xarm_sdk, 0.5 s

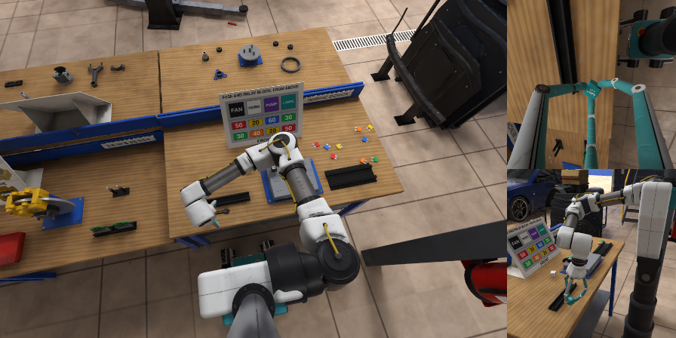R 310 133 64, 20 1 -98, -84 51 -17, 25, tips 0 -17 198, 19 10 199, -17 10 199. Base. Camera 36 -13 1136, 40 -7 -91, -18 -98 0
arm.set_servo_cartesian([310.0, 133.3, 64.3, -170.1, 6.3, -120.4])
arm.set_gripper_position(124)
arm.move_thumb(0.0, -16.5, 197.8)
arm.move_index(18.8, 9.8, 198.7)
arm.move_middle(-17.1, 9.6, 198.8)
base.move(0.0, 0.0, 0.0)

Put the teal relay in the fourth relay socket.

arm.set_servo_cartesian([329.6, 79.0, 121.5, -171.5, 3.9, -104.4])
arm.set_gripper_position(52)
arm.move_thumb(0.0, -9.2, 195.3)
arm.move_index(3.0, 3.4, 193.6)
arm.move_middle(-1.3, 2.3, 193.8)
base.move(0.1, 0.0, 0.0)
